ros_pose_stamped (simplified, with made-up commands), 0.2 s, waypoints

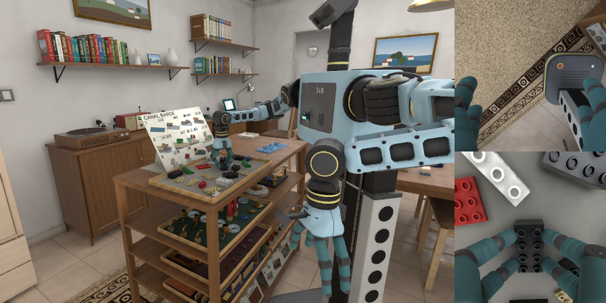R 336 -405 28, 0 0 -100, -99 -11 0, 25, tips 19 -21 130, 19 19 129, -19 20 130, -19 -20 130. L 283 342 59, 0 0 -100, 0 -100 0, 112, tips 19 66 131, 19 -66 131, -19 -66 131, -19 66 131. Base. Camera 544 734 421, -19 -94 -27, -98 20 -2
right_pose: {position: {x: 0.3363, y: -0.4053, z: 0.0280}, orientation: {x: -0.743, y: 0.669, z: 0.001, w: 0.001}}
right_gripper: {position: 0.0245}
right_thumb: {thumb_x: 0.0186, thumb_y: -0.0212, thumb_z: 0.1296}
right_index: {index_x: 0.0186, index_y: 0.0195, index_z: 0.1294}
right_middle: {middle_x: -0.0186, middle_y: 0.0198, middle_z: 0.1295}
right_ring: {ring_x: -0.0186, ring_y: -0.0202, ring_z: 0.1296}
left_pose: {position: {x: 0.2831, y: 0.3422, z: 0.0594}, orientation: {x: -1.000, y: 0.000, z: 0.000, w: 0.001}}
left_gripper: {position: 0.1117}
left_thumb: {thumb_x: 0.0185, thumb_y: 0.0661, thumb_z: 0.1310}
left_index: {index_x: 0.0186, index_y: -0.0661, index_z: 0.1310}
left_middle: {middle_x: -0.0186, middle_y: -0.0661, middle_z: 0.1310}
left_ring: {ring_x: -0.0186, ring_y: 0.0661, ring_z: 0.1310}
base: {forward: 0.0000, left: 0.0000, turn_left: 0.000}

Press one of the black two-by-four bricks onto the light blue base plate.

right_pose: {position: {x: 0.3359, y: -0.4052, z: 0.0271}, orientation: {x: -0.743, y: 0.669, z: 0.001, w: 0.001}}
right_gripper: {position: 0.0222}
right_thumb: {thumb_x: 0.0186, thumb_y: -0.0192, thumb_z: 0.1316}
right_index: {index_x: 0.0186, index_y: 0.0187, index_z: 0.1311}
right_middle: {middle_x: -0.0186, middle_y: 0.0228, middle_z: 0.1315}
right_ring: {ring_x: -0.0186, ring_y: -0.0232, ring_z: 0.1316}
left_pose: {position: {x: 0.2830, y: 0.3424, z: 0.0593}, orientation: {x: -1.000, y: 0.000, z: 0.000, w: 0.001}}
